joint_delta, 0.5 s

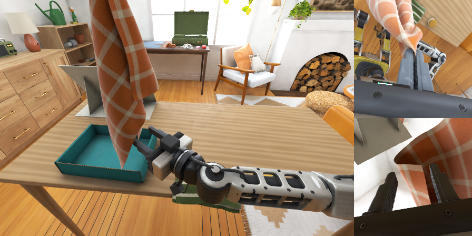R joints 60 25 -90 116 -30 -35 -90, 427 127 206, 57 82 0, -82 57 0, 49. L joints 143 26 -97 54 140 -113 68, 409 144 571, 4 -38 -93, 36 -86 36, 2. Torso joints 379. Base. Head 6 36. Camera 127 9 488, 81 8 -58, 10 -100 0

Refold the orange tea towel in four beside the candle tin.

R508467503459508509502500 L500500500500500500499498 B500500500
